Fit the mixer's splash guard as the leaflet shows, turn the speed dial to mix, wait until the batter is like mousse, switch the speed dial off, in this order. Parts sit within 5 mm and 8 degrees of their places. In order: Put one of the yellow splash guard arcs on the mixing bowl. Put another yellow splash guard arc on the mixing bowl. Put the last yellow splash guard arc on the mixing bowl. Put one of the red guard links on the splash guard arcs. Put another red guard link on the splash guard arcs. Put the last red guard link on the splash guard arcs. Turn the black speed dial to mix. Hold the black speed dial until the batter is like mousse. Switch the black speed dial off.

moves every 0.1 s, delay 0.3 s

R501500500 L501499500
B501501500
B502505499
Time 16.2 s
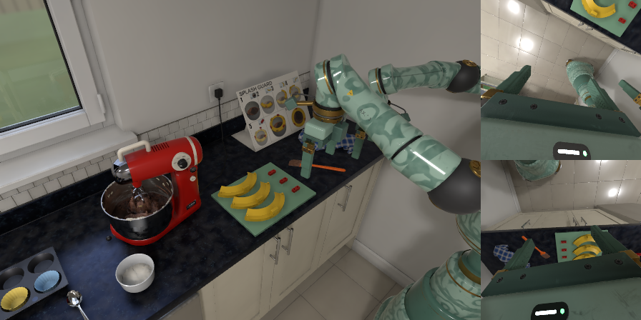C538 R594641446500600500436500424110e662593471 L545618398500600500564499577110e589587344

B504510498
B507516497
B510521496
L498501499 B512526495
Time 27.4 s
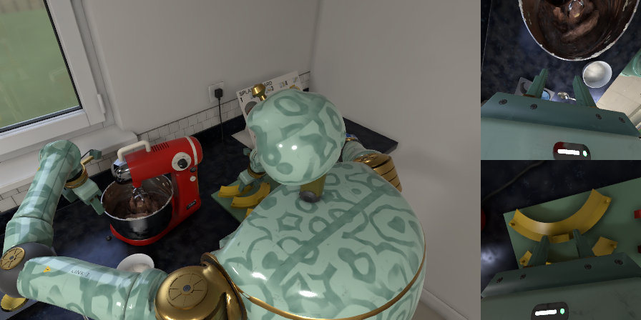C538 R505718485474591531577500564047e588651455 L394668410505598519581507442050e406624328

hold
R501500500500500500460
R501500500500500500460
R500499500500500500460
R500499500500500500490
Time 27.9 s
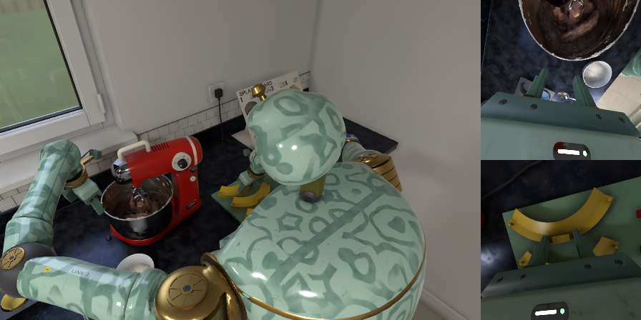C538 R505719485474591531577500564047e588651455 L394668410505598519581507442050e406624328

R500499500500500500490
R500499499500500500490
hold
hold
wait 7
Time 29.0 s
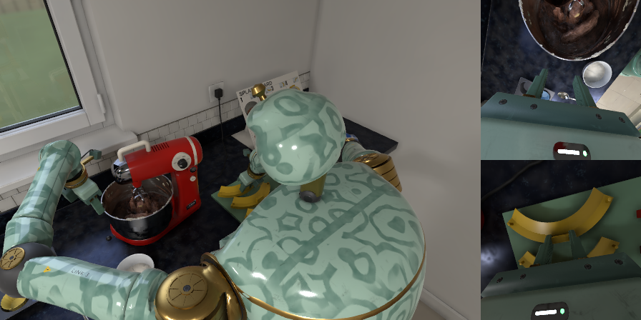C538 R505719485474591531577500564031e588651455 L394668410505598519581507442050e406624328

R501492499
R500484499
R500474499
R500467497
R503460486
R506456473
R508456458
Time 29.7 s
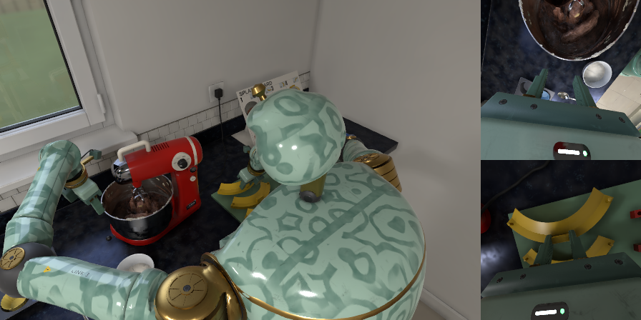C538 R505713484474591531576500564031e589649456 L394668410505598519581507442050e406624328

R506461449
R492470447
R475478450
R462483452
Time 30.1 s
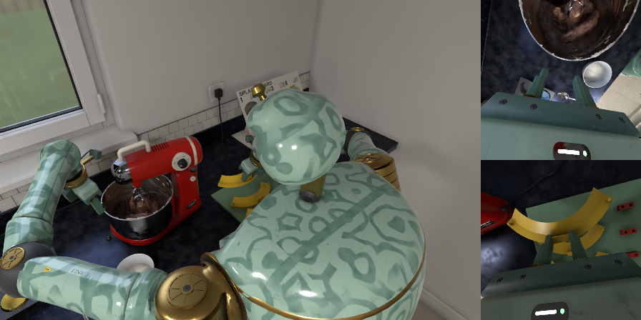C538 R507695474473591531577500564031e593642457 L394668411505598519581507442050e406624328

R456486453499499500500
R453488457
R452489459
R452489457
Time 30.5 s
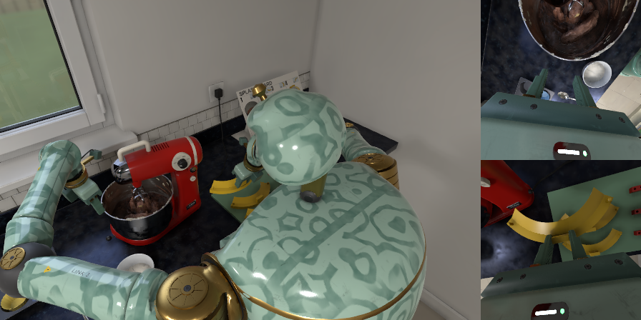C538 R499685453474591531577500564031e581640460 L394668411505598519581507442050e406624328

R453488455
R454488455
R455489456
R456489456500499501500
